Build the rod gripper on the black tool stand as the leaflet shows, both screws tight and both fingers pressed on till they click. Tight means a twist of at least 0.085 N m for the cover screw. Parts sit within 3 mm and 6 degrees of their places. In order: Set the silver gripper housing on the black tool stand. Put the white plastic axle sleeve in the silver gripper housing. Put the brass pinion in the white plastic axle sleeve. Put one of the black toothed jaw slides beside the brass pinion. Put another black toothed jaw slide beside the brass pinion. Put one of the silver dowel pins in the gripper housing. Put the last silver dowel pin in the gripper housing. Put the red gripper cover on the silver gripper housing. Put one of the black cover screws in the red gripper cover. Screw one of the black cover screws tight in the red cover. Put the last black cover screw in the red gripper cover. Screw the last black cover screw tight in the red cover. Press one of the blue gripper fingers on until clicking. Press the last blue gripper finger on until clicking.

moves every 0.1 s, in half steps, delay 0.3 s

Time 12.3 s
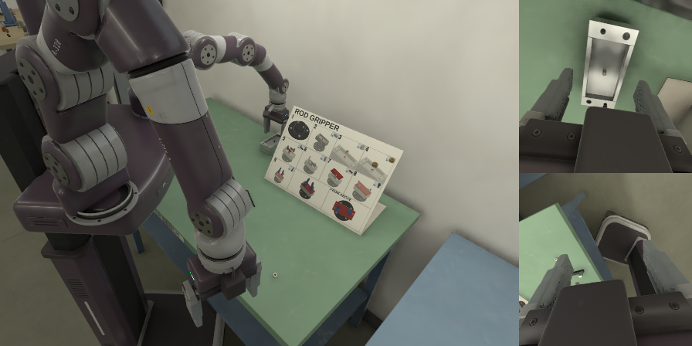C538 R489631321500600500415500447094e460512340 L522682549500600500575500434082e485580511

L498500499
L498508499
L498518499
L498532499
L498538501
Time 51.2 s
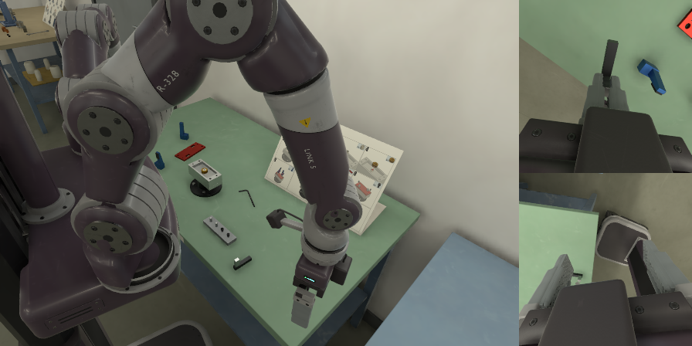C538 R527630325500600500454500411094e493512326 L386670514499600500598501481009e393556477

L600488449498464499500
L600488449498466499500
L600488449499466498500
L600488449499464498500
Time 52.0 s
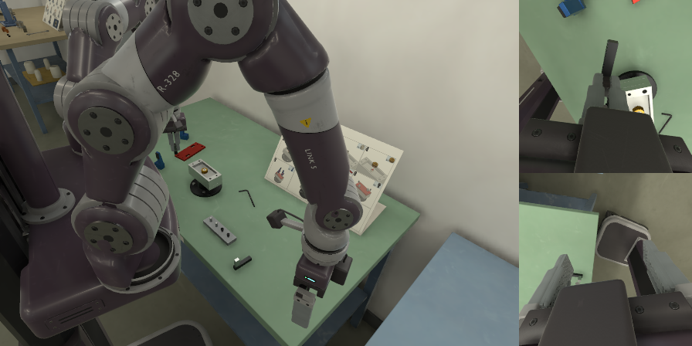C538 R528630325500600500454500411094e493512326 L430665493499600500594501534009e422544469

L597492451499466498500
L583510455499470498500
L567528464499476498500
L538534480499486496500
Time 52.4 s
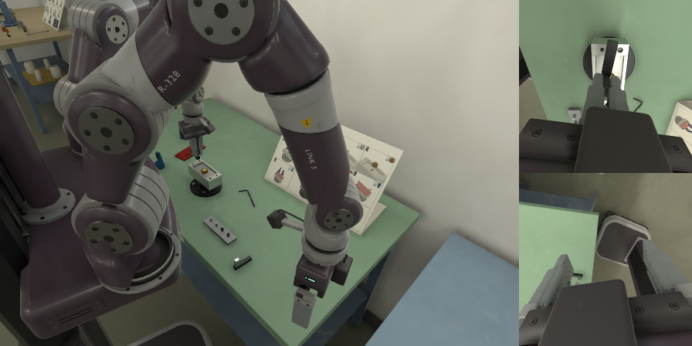C538 R528631325500600500454500411094e493512326 L452663483499600500582501558009e437542462

L513530493
L499516498
L498504499500500500500
hold
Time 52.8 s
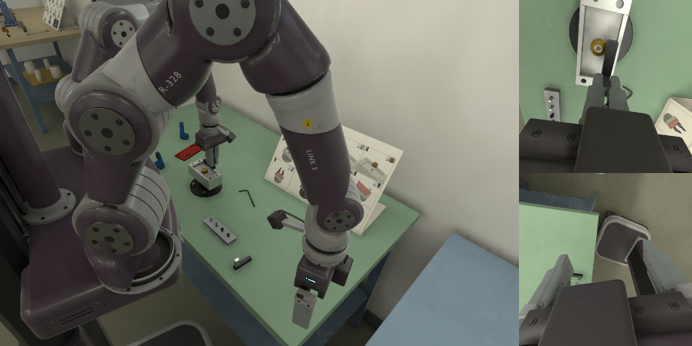C538 R528631325500600500454500411094e493512326 L464669477500600500572500569009e448546458

hold
L500500500
L500504500500502500500
L499506498
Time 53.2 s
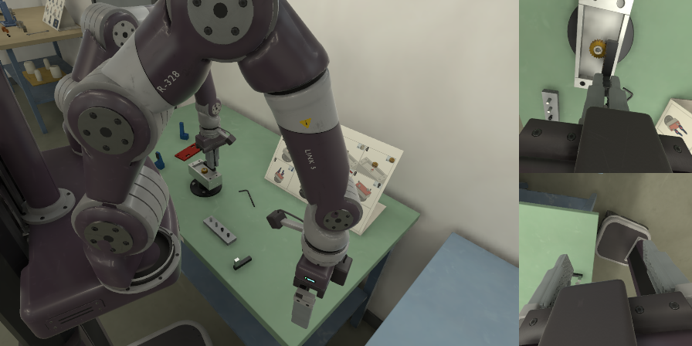C538 R528631325500600500454500411094e493512326 L464671477500600500572500569009e449548458

L498508499
L498512499
L498514499
hold
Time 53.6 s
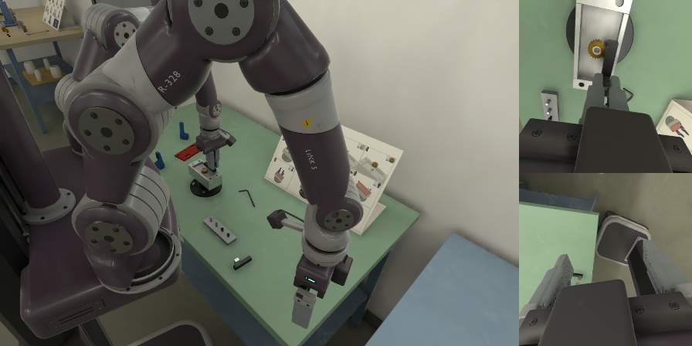C538 R528631325500600500454500411094e493512326 L464672477500600500573500569009e449549459

hold
hold
hold
hold
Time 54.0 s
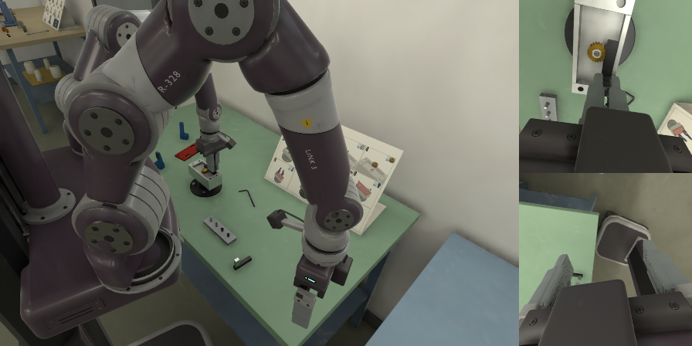C538 R528631325500600500454500411094e493512326 L464674477500600500573500569009e450552459

hold
L498500501
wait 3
L498500499
L498504499
L498506499
L500506500
